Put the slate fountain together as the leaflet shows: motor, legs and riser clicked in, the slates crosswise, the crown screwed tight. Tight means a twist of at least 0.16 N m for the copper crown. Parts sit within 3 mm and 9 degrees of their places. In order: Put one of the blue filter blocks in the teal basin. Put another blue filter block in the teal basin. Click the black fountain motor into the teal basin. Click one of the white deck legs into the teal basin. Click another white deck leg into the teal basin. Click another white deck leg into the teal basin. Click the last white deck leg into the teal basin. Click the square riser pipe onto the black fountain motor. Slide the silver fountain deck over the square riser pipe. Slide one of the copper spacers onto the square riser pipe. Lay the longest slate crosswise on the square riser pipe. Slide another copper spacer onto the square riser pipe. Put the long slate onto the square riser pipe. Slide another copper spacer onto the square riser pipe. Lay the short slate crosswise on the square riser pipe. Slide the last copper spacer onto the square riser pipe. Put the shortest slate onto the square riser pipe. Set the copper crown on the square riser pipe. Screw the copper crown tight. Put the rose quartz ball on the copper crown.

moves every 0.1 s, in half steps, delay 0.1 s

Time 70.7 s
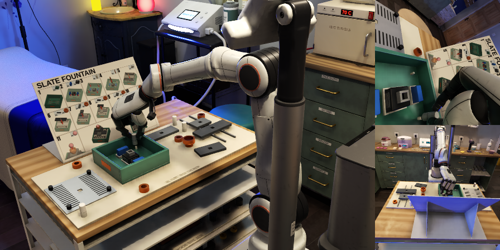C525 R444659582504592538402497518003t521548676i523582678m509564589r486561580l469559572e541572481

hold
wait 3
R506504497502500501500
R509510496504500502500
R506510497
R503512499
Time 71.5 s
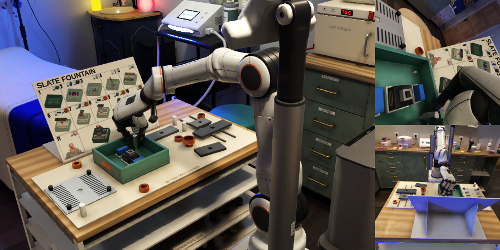C525 R445661581503592539402496518003t521548676i523582678m509564589r486561579l468560572e541572480

hold
hold
hold
R503504499
R503510499
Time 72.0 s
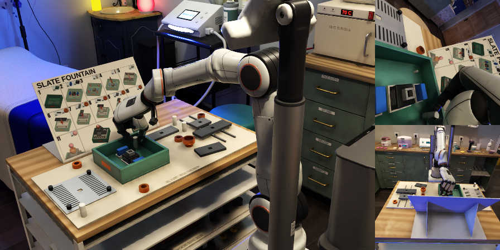C525 R445663582503592539402496518003t521548676i523582678m509564589r486561579l468560572e541572481

R504516497
R504516497
Rt502507498i501493498l501499501
hold
R503498499
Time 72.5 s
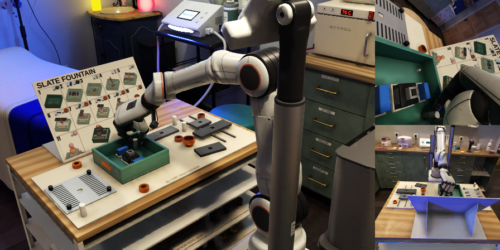C525 R445665581503592540402496518003t521549676i523583678m509564589r486561579l468559572e541572481

R504492500
R504492500
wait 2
Rt500503500i500495499
R503494499t499500500i500499500
Rt500499500i500501500
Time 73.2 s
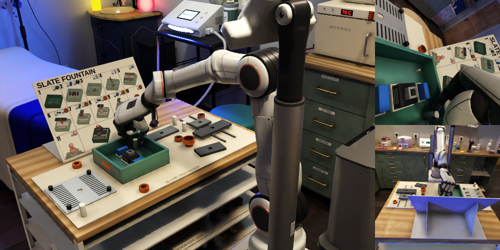C525 R445664581504592539402496518003t522549676i523584679m509564589r486561579l469559573e541572481

Rt500498500i500501500
Rt501497500i500502500
Ri500502500
Rt500498500i499503499
hold
